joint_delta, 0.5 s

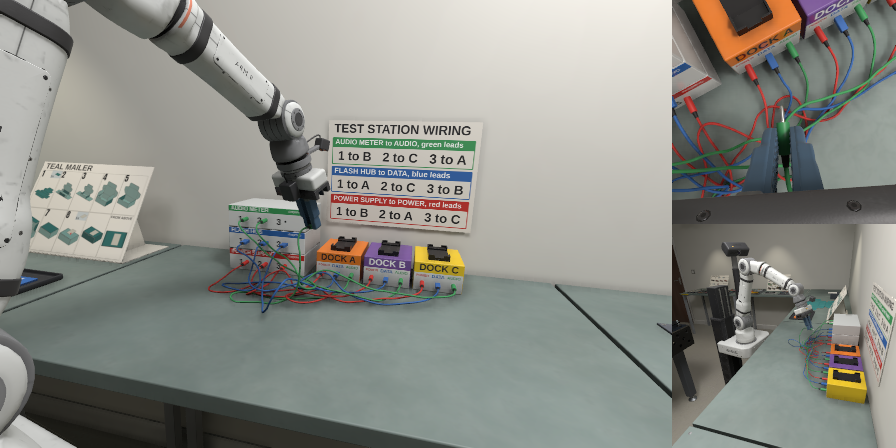R joints 7 12 104 -4 40 9, 614 -78 177, 40 -10 -91, -23 -97 0, 10. Torso joints 400. Base. Camera -42 -416 324, 90 39 -20, 40 -92 4

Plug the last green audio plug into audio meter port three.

R404551425559525382491 B500500500
